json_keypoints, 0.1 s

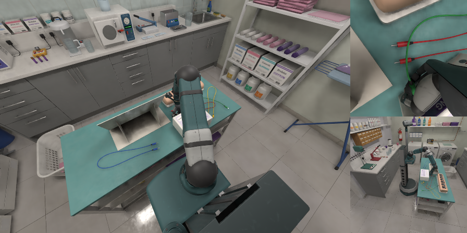R 487 -148 27, -43 67 -60, 3 -66 -75, 0, tips 19 39 105, 20 50 106, 7 45 63. Base. Head -31 53. Camera 5 135 812, 52 -31 -80, -51 -86 0
{"arm": {"points": [538.6, -228.5, 100.0, 487.2, -141.1, 34.9, 487.7, -154.3, 19.9], "thumb": [18.5, 39.5, 105.0], "index": [19.6, 49.6, 105.9], "middle": [6.6, 44.9, 62.6]}, "base": [0.0, 0.0, 0.000], "head": [-0.537, 0.926]}

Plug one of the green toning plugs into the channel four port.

{"arm": {"points": [534.0, -231.1, 100.7, 482.8, -143.6, 35.8, 483.3, -156.8, 20.7], "thumb": [20.6, 54.4, 95.8], "index": [22.2, 37.6, 98.0], "middle": [6.6, 44.9, 62.2]}}
